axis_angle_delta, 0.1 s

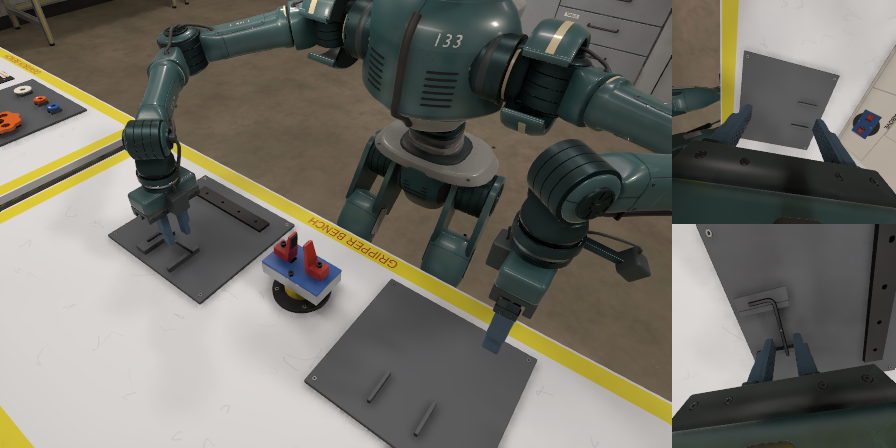R 502 -254 853, 0 0 -100, -100 0 0, 26. L 428 330 1003, 1 0 -100, 100 0 1, 85. Base. Camera 825 345 1459, -60 -42 -68, -59 80 3

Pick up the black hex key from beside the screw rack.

right position: -0.1 0.1 -0.3; rotation: -0.25 -0.97 -0.02 0.2
left position: 0.0 0.0 0.0
